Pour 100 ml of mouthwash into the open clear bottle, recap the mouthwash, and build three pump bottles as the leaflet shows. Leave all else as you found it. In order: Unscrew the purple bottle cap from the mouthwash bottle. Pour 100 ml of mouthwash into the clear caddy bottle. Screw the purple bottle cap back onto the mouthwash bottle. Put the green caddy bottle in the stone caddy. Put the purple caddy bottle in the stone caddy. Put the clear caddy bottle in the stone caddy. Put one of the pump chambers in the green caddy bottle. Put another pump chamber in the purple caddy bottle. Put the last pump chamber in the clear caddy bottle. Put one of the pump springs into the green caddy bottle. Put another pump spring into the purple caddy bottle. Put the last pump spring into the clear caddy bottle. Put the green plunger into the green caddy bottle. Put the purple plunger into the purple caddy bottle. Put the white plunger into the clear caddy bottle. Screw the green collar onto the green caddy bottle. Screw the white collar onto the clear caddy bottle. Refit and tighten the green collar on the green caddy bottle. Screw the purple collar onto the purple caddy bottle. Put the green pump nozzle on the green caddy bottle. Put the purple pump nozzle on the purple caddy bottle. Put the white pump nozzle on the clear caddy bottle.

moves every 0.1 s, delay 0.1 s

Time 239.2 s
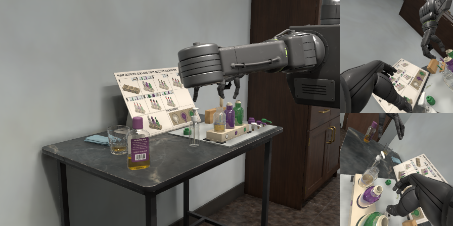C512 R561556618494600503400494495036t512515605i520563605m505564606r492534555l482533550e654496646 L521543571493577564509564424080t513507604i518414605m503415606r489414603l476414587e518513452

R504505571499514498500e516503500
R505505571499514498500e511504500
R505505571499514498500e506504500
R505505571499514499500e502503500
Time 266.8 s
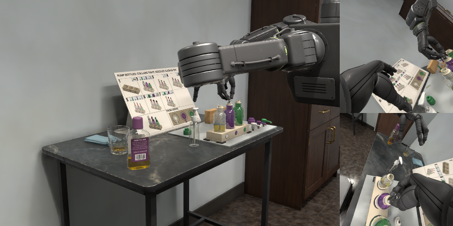C512 R559555602523597503408523468004t513531604i520545605m505549605r492535550l482534545e634485641 L521543571493577564509564424080t513507604i518414605m503415606r489414603l476414587e518513452

R499500499
R500501500
R502502500499500502500
R505503501497500508500e513504504
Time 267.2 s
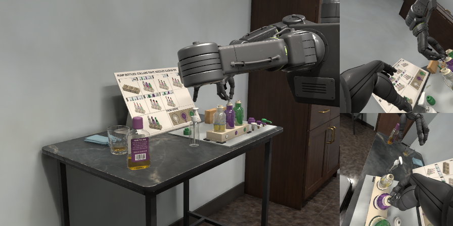C512 R559555602523597503408522468004t513531604i520545605m505549605r492535550l482534545e634486641 L521543571493577564509564424080t513507604i518414605m503415606r489414603l476414587e518513452

R507504502495500515500
R508505502494500520500
R509506502493500522500
R507505501494500516500
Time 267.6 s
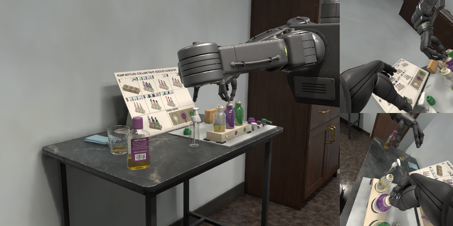C512 R560557602505600497406503467004t513531604i520545605m505549605r492535550l482534545e643489644 L521543571493577564509564424080t513507604i518414605m503415606r489414603l476414587e518513452

hold
hold
hold
hold
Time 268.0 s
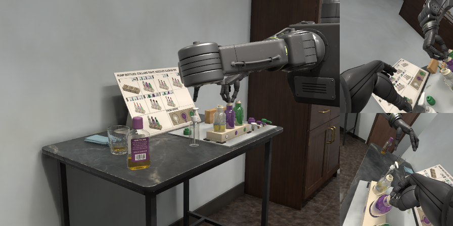C512 R560558602497600493406495467004t513531604i520545605m505549605r492535550l482534545e647492645 L521543571493577564509564424080t513507604i518414605m503415606r489414603l476414587e518513452

hold
Rt500503499i499500500m500497499
Rt500499500i500499500m500499500
Ri500501500m500501500
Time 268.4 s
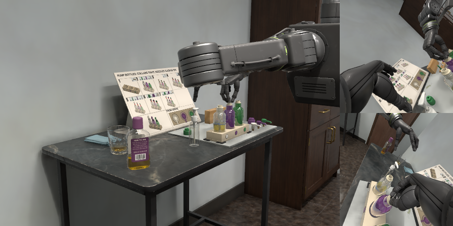C512 R560558602497600493406495467005t513530604i520545605m505549606r492535550l482534545e647492645 L521543571493577564509564424080t513507604i518414605m503415606r489414603l476414587e518513452

Rt500499500i500502500m500502500
Rt500498500i500503500m500503500
Rt500497500i500504500m500504500
Rt500492500i500511500m500509500r500500502l500500501
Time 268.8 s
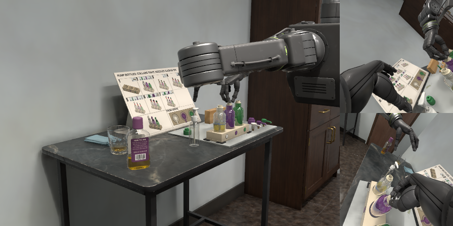C512 R560558602497600493406495467010t513527605i520548605m505552605r492535550l482534545e647492645 L521543571493577564509564424080t513507604i518414605m503415606r489414603l476414587e518513452

Rm500507500r500498503
Ri500508500l500500501
Rr500499503l500500501
Rt500499500l500500501
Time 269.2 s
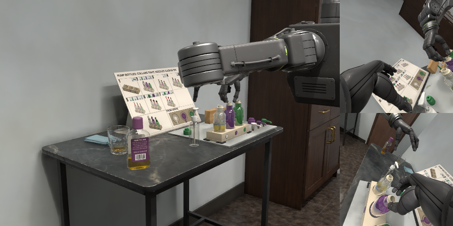C512 R560558602497600493406495467025t513521605i520558605m505559606r492534553l482534547e647492645 L521543571493577564509564424080t513507604i518414605m503415606r489414603l476414587e518513452

Rm501500500r500500502l500500501
Rl501499503
Rr500500501
R503495503l500500501
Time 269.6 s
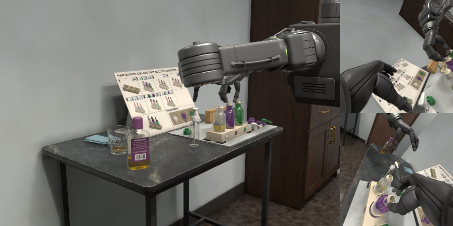C512 R560558602497600493406495467026t513520605i520558605m506559606r492534555l482533549e647492645 L521543571493577564509564424080t513507604i518414605m503415606r489414603l476414587e518513452

R506488510l500500501
R512486524501500500500
R519491541502500500500
R524503553502500499500e537510501
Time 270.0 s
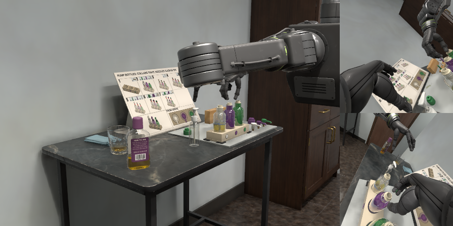C512 R563555609497600494406495467026t513520605i520559605m506559606r492534555l482533550e653492645 L521543571493577564509564424080t513507604i518414605m503415606r489414603l476414587e518513452

R527516559502500499500e534515500
R527526558502500499500
R526533557502500499500
R526536556502500499500
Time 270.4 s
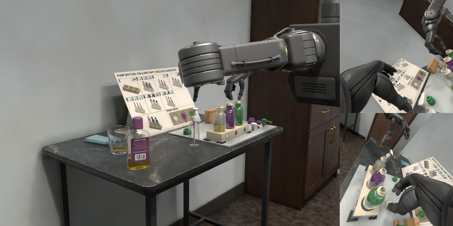C512 R571561628498600496406496467026t513520605i520559605m506559606r492534555l482533550e664498645 L521543571493577564509564424080t513507604i518414605m503415606r489414603l476414587e518513452

R526538555502500499500
R526538555503500499500
R525539555
R525538553503500499500
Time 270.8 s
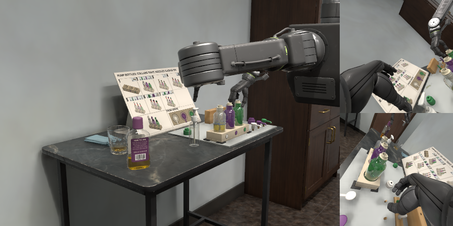C512 R578574646499600497406498467026t513520605i520559605m506559606r492534555l482533550e669506645 L521543571493577564509564424080t513507604i518414605m503415606r489414603l476414587e518513452

R523537551e498516500
R519535541502500499500
R512532526
R506526512
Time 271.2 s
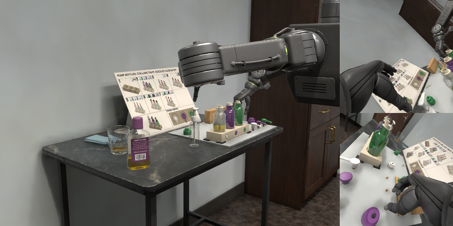C512 R584585660499600499406499467026t513520605i520559605m506559606r492534555l482533550e668511645 L521543571493577564509564424080t513507604i518414605m503415606r489414603l476414587e518512452

R503516504
hold
hold
hold
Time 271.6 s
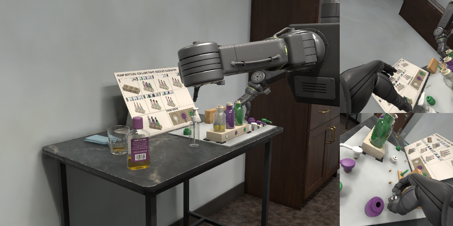C512 R585590661500600499406499467026t513520605i520559605m506559606r492534555l482533550e667513645 L521543571493577564509564424080t513507604i518414605m503415606r489414603l476414587e518512452

hold
hold
hold
R500498499
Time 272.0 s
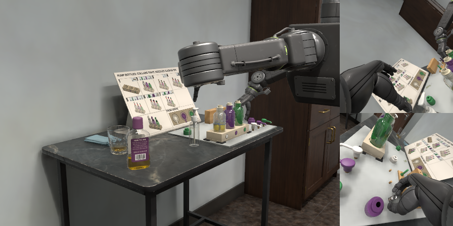C512 R585590661500600500406500467026t513520605i520559605m506559606r492534555l482533550e667513645 L521543571493577564509564424080t513507604i518414605m503415606r489414603l476414587e518512452

hold
hold
R500499499
hold
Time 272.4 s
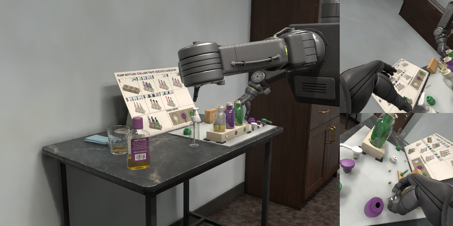C512 R585589661500600500406500467026t513520605i520559605m506559606r492534555l482533550e667513645 L521543571493577564509564424080t513507604i518414605m503415606r489414603l476414587e518512452

hold
Rt500505500i500496500m500494500
hold
Rt500505500i500496500m500494500
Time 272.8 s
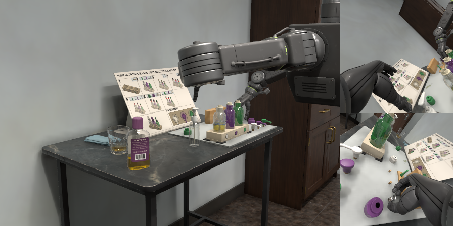C512 R585589661500600500406500467019t513523605i520556605m506555606r492534555l482533550e667513645 L521543571493577564509564424080t513507604i518414605m503415606r489414603l476414587e518512452

Rt500505500i500495500m500494500
Rt500504500m500494500
Rt500505500i500495500m500494500
Rt500505500i500495500m500494500
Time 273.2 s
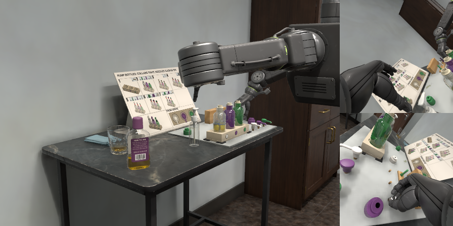C512 R585589661500600500406500467009t513528605i520551605m506548606r492534555l482533550e667513645 L521543571493577564509564424080t513507604i518414605m503415606r489414603l476414587e518512452

Rt500503500i500495500
Rt500500499i500495500m500499499
Rt500505498i500499499m499497498
Rt501511497i499498499m499495498r500500498l500500498
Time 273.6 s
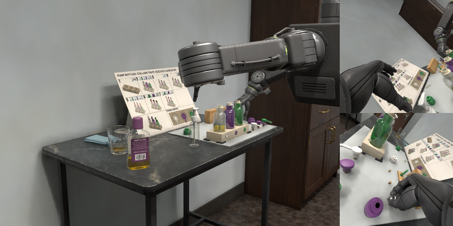C512 R585589661500600500406500467006t513528605i520547606m506546606r492534555l482533550e667513645 L521543571493577564509564424080t513507604i518414605m503415606r489414603l476414587e518512452

Ri499499499
R499492496t500507498m500497499r500500497
R496480492501500499500i499496498l500500498
R490469480501500498500r500500498
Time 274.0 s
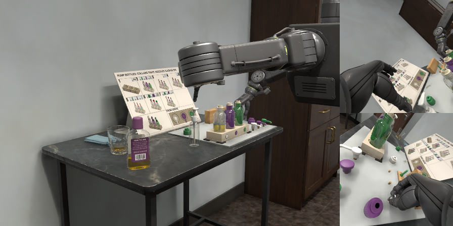C512 R584588661500600500406500467004t513530605i520549606m505545606r492534552l482533548e667512645 L521543572493577564509564424080t513507604i518414605m503415606r489414603l476414587e518513452

R482462465500500497500r500501498l500500498
R475461452500501496500t501507498m500497499e488474502
R471461446500501495500t501508498i499495499r500501498l500501498e480472503
R469461443500500495500e474469502
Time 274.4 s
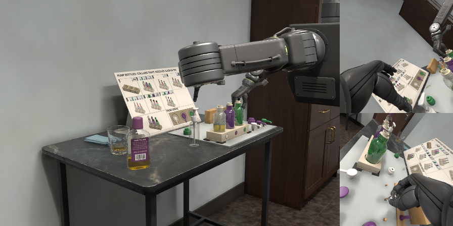C512 R578576648504600500405504468004t513530604i520549605m505545606r492535550l482533546e665504646 L521543571493577564509564424080t513507604i518414605m503415606r489414603l476414587e518512452

R469461442500500495500m500497498r499501498
R469461442500500495500i499494498l500500499
R470461442500500495500
R470462442500500495500
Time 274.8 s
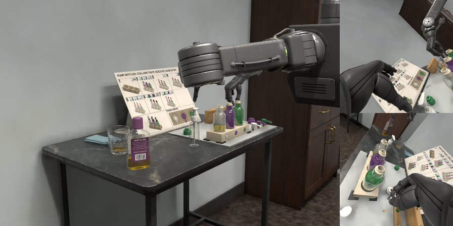C512 R568563629510600501406510468004t513530605i520548606m506545605r491535549l482534544e655495646 L521543571493577564509564424080t513507604i518414605m503415606r489414603l476414587e518513452

R470462442500500495500e454468491
R468465441500500495500e449467487
R468471439500500494500
R467482437501501494500
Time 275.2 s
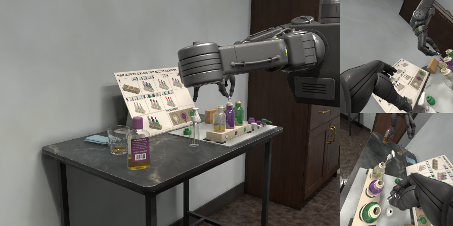C512 R558552611516599502407516468004t513530605i520548606m506545605r491535549l482534544e640484642 L521543571493577564509564424080t513507604i518414605m503415606r489414603l476414587e518513452

R467493436501501495500
R470503443500500496500e443489475
R477510455500500497500e454496479
R486512471e469501485
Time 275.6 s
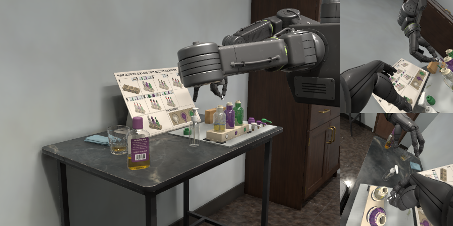C512 R548551592522597503408522468004t513530605i520548606m506545605r491535549l482534544e622479634 L520543571493577564509564424080t513507604i518414605m503415606r489414603l476414587e518513452

hold
R499504494
hold
Rm500498500
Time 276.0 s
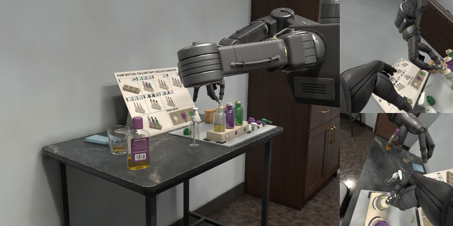C512 R547554588523597503408522468004t513530605i520548606m506545605r491535549l482534544e618480632 L521543571493577564509564424080t513507604i518414605m503415606r489414603l476414587e518513452

R501500500
hold
Rt500507498
R502500501t500506498i498495498m500499499
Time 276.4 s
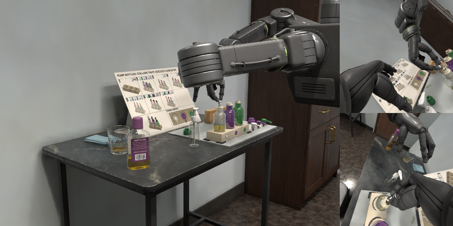C512 R546554588523597503408522468004t513530605i520548606m506545606r491535549l482534544e618480632 L521543571493577564509564424080t513507604i518414605m503415606r489414603l476414587e518513452

Rr500500501
R502500501l501500501
hold
hold
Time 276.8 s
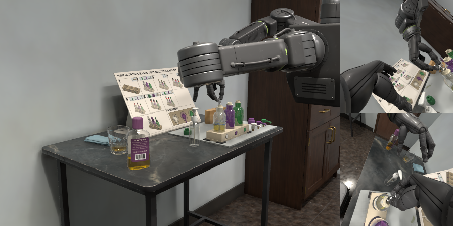C512 R547554588523597503408522468004t512530605i520548605m506545606r491535549l482534545e618480632 L521543571493577564509564424080t513507604i518414605m503415606r489414603l476414587e518513452

R502499501
R503499501499500499500
R503500501
R503502501
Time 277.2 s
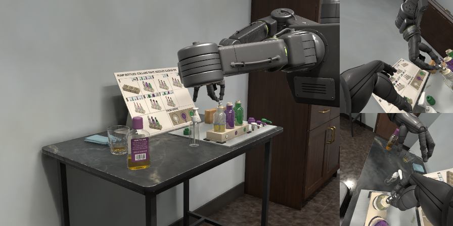C512 R547554589523597502408523468004t512530605i520548605m506545606r491535550l482534545e618480632 L521543571493577564509564424080t513507604i518414605m503415606r489414603l476414587e518513452

R503503501500500500500
R502503500
hold
R500501499
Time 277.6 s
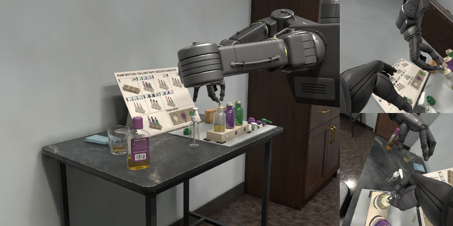C512 R547555589523597502408523468004t512530605i520548605m506545606r491535550l482534545e618481633 L521543571493577564509564424080t513507604i518414605m503415606r489414603l476414587e518513452

R499500499
hold
R500501500
R502502501500500502500
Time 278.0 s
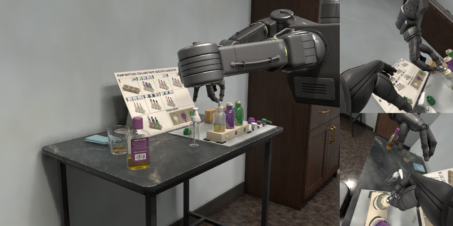C512 R547555589524597502408523468004t512530605i520548605m506545606r491535550l482534545e618481632 L521543571493577564509564424080t513507604i518414605m503415606r489414603l476414587e518513452

R505504502498500508500
R507505503495500515500
R509506503493500520500
R509505502493500521500e529512517
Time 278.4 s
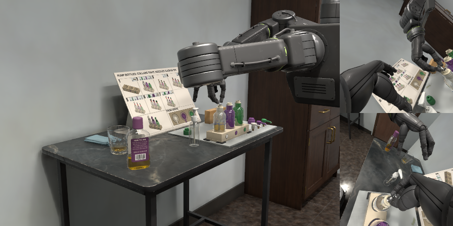C512 R547557589511599498406510468004t512530605i520548605m506545606r491535550l482534545e623483636 L521543571493577564509564424080t513507604i518414605m503415606r489414603l476414587e518513452

R507504500494500516500e521509512
R505502499
Rt502506498
hold
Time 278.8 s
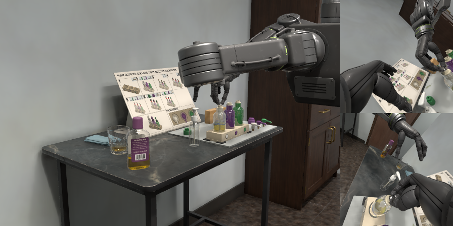C512 R548558589497600493405495468004t512530604i520548605m506545606r491535550l482534545e628485639 L521543571493577564509564424080t513507604i518414605m503415606r489414603l476414587e518513452

hold
hold
hold
hold
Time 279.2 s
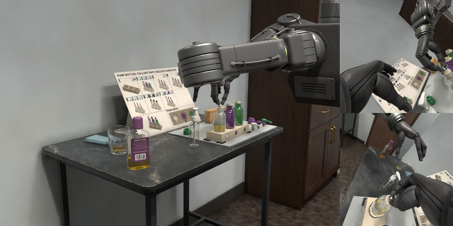C512 R548558589497600493405495468004t513530604i520548605m506545606r491535550l482534545e628485639 L521543571493577564509564424080t513507604i518414605m503415606r489414603l476414587e518513452

R501499499
hold
hold
R502500499t501503499i500498499
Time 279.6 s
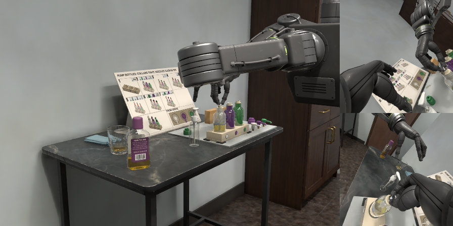C512 R548558589497600493405495468004t513530604i520548605m506545606r491535550l482534545e628485639 L521543571493577564509564424080t513507604i518414605m503415606r489414603l476414587e518513452

Rt500501500i500499500m500499500
Rt500499500i500501500m500501500
Rt500498500i500502500m500502500
Rt500498500i499502500m500503500
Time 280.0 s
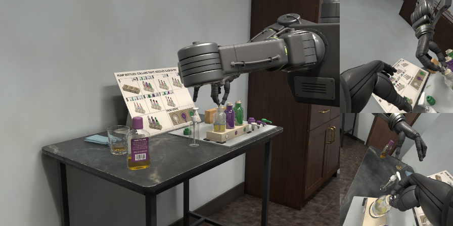C512 R549558589497600493405495468007t513528605i520550605m506546606r491535550l482534545e628485639 L521543571493577564509564424080t513507604i518414605m503415606r489414603l476414587e518513452

Rt500497500i500503500m500504500
Rt500492500i500508500m500512500r500500502l500500501
R501499500t500494500i500506500m500510500
Ri500504500l500500501
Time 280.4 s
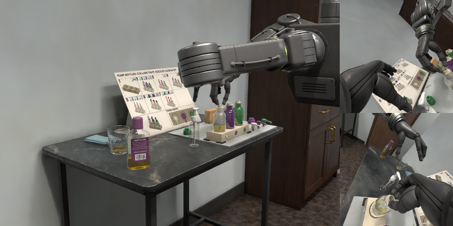C512 R549558589497600493405495468022t513522605i520556605m506556606r491535551l482534546e628485639 L521543571493577564509564424080t513507604i518414605m503415606r489414603l476414587e518513452

Rr500500502l500500501
Rl500500501
Rl500500501
Rr500500502l500500501
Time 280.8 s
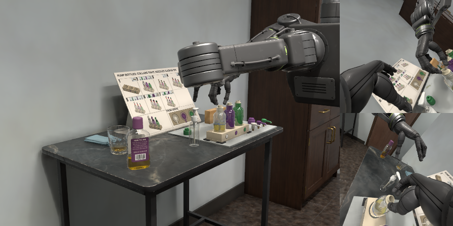C512 R548558589497600493405495468024t513521605i520557605m506558606r491535553l482534547e628485639 L521543571493577564509564424080t513507604i518414605m503415606r489414603l476414587e518513452

Rl500500501
R501495499l500500501
R501488499r500499501l500500501
R502485499
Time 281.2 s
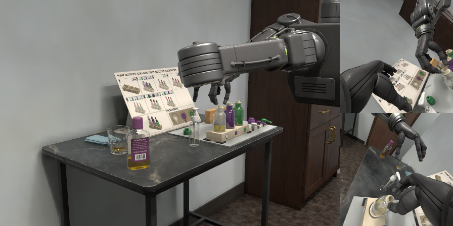C512 R548556589497600493405495468024t513521605i520557605m506558606r491535554l481534548e628484639 L521543571493577564509564424080t513507604i518414605m503415606r489414603l476414587e518513452

R502489500
Rr500499501
R501497500
hold
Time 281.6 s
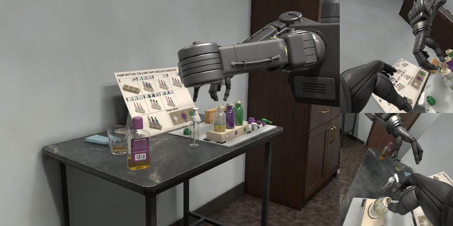C512 R549554589497600493405495468024t513521605i520557605m506558606r491534556l481534549e629483639 L521543571493577564509564424080t513507604i518414605m503415606r489414603l476414587e518513452

hold
Ri500501500
Rt500497501i500505501m499497498
Rt500488502i498515502m499486488
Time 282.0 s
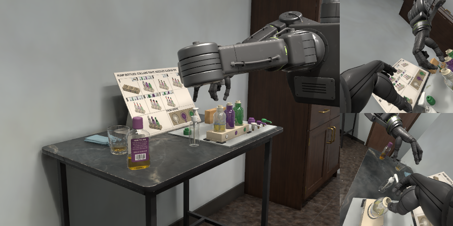C512 R549554589497600493405495468025t512520605i520559606m505557605r491534556l481534549e629483639 L521543571493577564509564424080t513507604i518414605m503415606r489414603l476414587e518513452

Rt500477500i496525500m499481474
Rt500474498i494525497m500484465
Rt501480497i495517496m501493471
Rm501497486
